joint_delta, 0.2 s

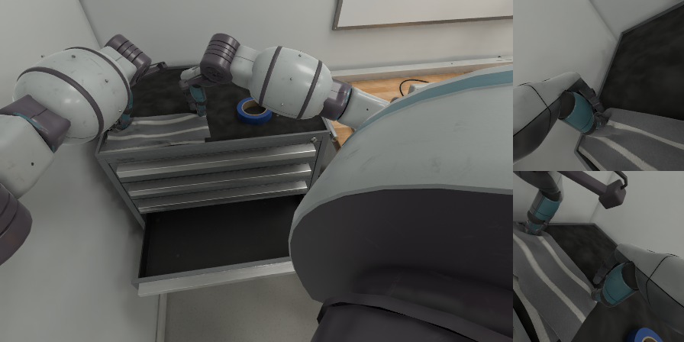R joints 25 60 -10 108 36 -68 43, 670 -512 996, 11 1 -99, 94 -33 10, 14, tips 21 40 154, 30 74 154, 6 75 155. L joints 91 -20 -93 42 42 -77 68, 810 -329 992, 3 20 -98, -100 -2 -3, 9, tips 21 -43 153, 30 -73 155, 6 -73 154. Torso joints 544. Camera 107 -62 1518, 38 -52 -77, -80 -60 0

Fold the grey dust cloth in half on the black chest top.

R503502501502503496500504t500497500i500505500m500504500 L503495503492501500495507t500505500i500495500m500495500
